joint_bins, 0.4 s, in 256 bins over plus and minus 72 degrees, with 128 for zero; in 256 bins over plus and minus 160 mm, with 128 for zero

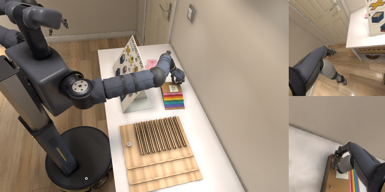R joints 93 32 -119 65 65 -68 101, 691 -339 56, 0 0 -100, 57 -82 0, 19, tips 15 28 124, 24 63 125, 6 61 125, -10 43 56, -22 42 51. L joints 61 124 -41 142 101 -58 30, 317 374 282, 0 0 -100, -100 0 0, 96, tips 15 12 123, 21 -106 124, 4 -106 125, -13 -107 122, -28 -104 102. Torso joints 664. Base. Camera -168 -729 1002, 50 38 -78, 66 -75 6

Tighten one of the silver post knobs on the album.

128 128 128 128 128 128 128 103 128 119 128 128 137 128 128 139 128 128 126 130 128 127 130 128 128 128 128 128 128 128 255 128 128 128 128 128 128 128 128 128 128 128 128 128 128 128 128 128 128 128
